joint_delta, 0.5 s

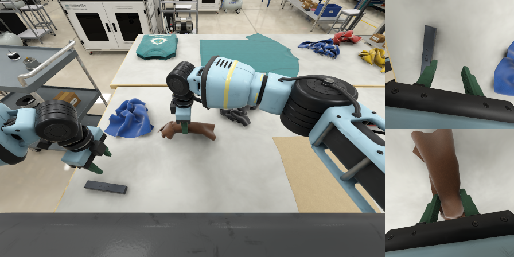R joints 105 3 -94 69 86 -83 -22, 530 29 907, 0 0 -100, -100 2 0, 42. L joints 103 67 -97 126 79 -81 -36, 380 297 901, 0 0 -100, 99 -11 0, 52. Torso joints 453. Base. Head 0 52. Camera 162 0 1360, 62 0 -79, 0 -100 0

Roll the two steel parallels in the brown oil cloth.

R482521490558479513541491 B500500500 E500500
